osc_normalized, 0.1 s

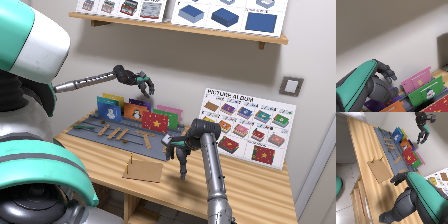R 447 16 167, -1 -2 -100, 13 99 -2, 86, tips 16 -4 124, 24 97 126, 6 97 125, -10 41 66, -21 39 60. L 604 526 197, 42 -6 -91, -77 -55 -32, 17, tips 15 -31 124, 24 -62 125, 6 -63 125, -10 -40 66, -22 -39 59. Base. Camera 74 -478 679, 49 75 -45, 86 -51 8

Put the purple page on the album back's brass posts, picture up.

[0.000, 0.000, 0.000, 0.000, 0.000, 0.000, -0.78, 0.000, 0.000, 0.000, 0.000, 0.000, 0.000, 0.000, 0.000, 0.000, 0.000, 0.000, 0.000, 0.000, 0.000, 0.000, 0.036, 0.109, -0.086, -0.033, 0.008, 0.069, 0.63, 0.000, 0.000, 0.000, 0.000, 0.000, 0.000, 0.000, 0.000, 0.000, 0.000, 0.000, 0.000, 0.000, 0.000, 0.000, 0.000, 0.000, 0.000]
